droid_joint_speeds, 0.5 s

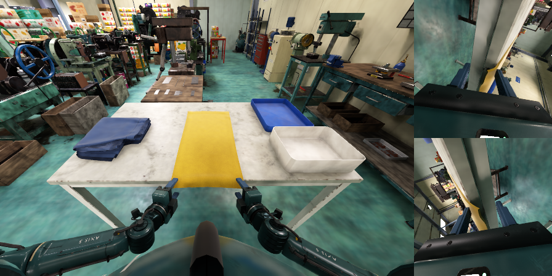R joints 2 42 -53 123 -34 -50 -14, 414 -130 -17, 89 20 -41, -42 0 -91, 57. L joints 23 49 -77 123 -35 -59 2, 414 128 -16, 89 -21 -41, 42 0 91, 56. Torso joints 361. Base. Head 0 40. Camera 114 0 498, 77 0 -64, 0 -100 0

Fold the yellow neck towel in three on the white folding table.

[-0.10, -0.05, 0.05, -0.08, -0.40, 0.13, 0.19, 0.62, -0.06, -0.03, -0.03, -0.09, -0.39, 0.01, 0.18, 0.63, 0.002, 0.000, 0.000, 0.000, 0.00, 0.00]
